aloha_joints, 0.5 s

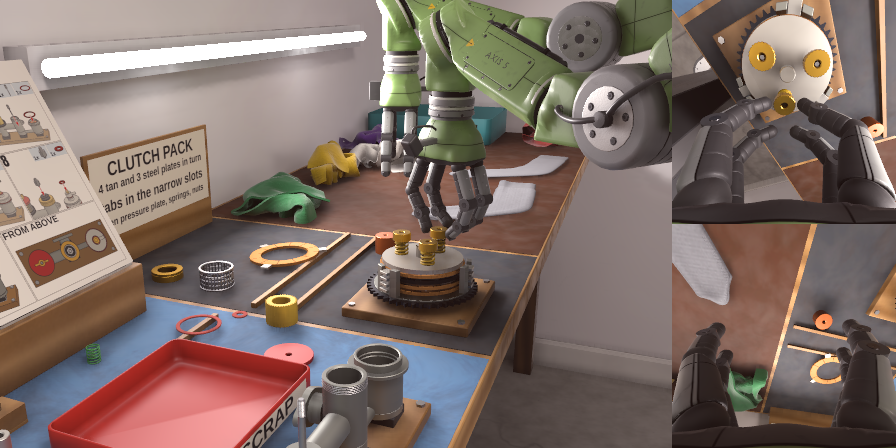R joints 21 -25 85 45 132 132 14, 455 -338 141, 1 0 -100, -12 99 0, 126, tips 18 -74 147, 18 74 147, -18 74 147, -18 -74 147. L joints -48 -16 58 67 53 -139 -112, 343 -95 104, 0 0 -100, 83 -55 0, 27, tips 18 22 146, 18 -22 146, -18 -15 144, -18 15 144. Torso joints 790. Base. Camera 247 833 391, 25 -92 -29, -96 -26 -1
[-0.839, -0.287, 1.015, 1.167, 0.933, -2.432, -1.956, 0.22, 0.018, 0.022, 0.146, 0.018, -0.022, 0.146, -0.018, -0.015, 0.144, -0.018, 0.015, 0.144, 0.360, -0.434, 1.480, 0.783, 2.304, 2.300, 0.249, 1.00, 0.018, -0.074, 0.147, 0.018, 0.074, 0.147, -0.018, 0.074, 0.147, -0.018, -0.074, 0.147, 0.790, 0.000, 0.000, 0.000]

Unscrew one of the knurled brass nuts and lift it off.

[-0.827, -0.280, 0.875, 1.361, 1.027, -2.558, -2.942, 0.15, 0.018, 0.018, 0.146, 0.018, -0.017, 0.147, -0.018, -0.016, 0.147, -0.018, 0.016, 0.146, 0.359, -0.434, 1.479, 0.783, 2.304, 2.300, 0.249, 1.00, 0.018, -0.074, 0.147, 0.018, 0.074, 0.147, -0.018, 0.074, 0.147, -0.018, -0.074, 0.147, 0.790, 0.000, 0.000, 0.000]
